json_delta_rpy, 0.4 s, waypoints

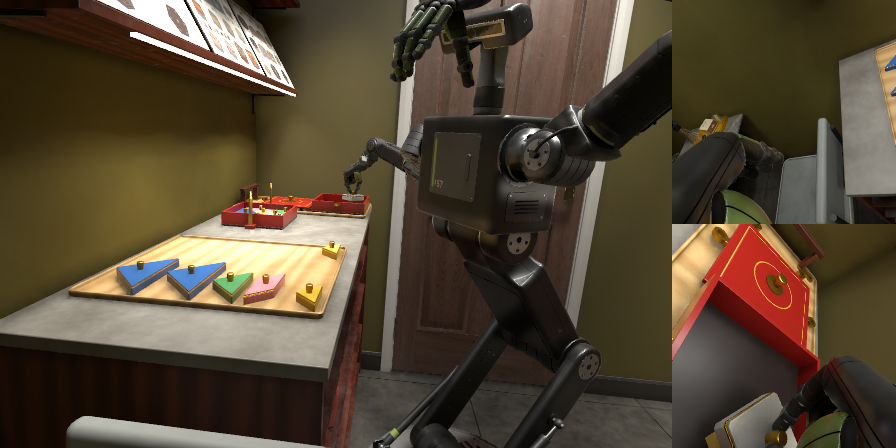R -45 -839 946, -18 -18 -97, 69 -73 0, 2, tips 15 34 124, 16 56 125, 6 45 63, -11 43 56, -22 41 51. L 340 253 1276, 0 0 -100, -100 0 0, 96, tips 15 12 123, 21 -106 124, 4 -106 125, -13 -107 122, -28 -104 102. Base. Camera 705 789 1196, -38 -90 -22, -93 38 4

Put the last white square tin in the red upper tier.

{"right": {"position": {"x": -1.3, "y": 1.1, "z": -4.6}, "rotation": {"roll": -0.2, "pitch": 0.2, "yaw": 0.5}, "grip": 0.00, "thumb": {"thumb_x": 1.3, "thumb_y": 16.4, "thumb_z": -5.8}, "index": {"index_x": 2.8, "index_y": -16.7, "index_z": -6.6}, "middle": {"middle_x": -0.1, "middle_y": -0.1, "middle_z": 0.6}, "ring": {"ring_x": 0.3, "ring_y": -0.2, "ring_z": 0.3}, "little": {"little_x": 0.5, "little_y": 0.0, "little_z": 0.3}}, "left": {"position": {"x": -0.2, "y": 0.0, "z": 0.1}, "rotation": {"roll": -0.1, "pitch": 0.1, "yaw": 0.0}}, "base": {"forward": 0.5, "left": 0.1, "turn_left": 0.0}}
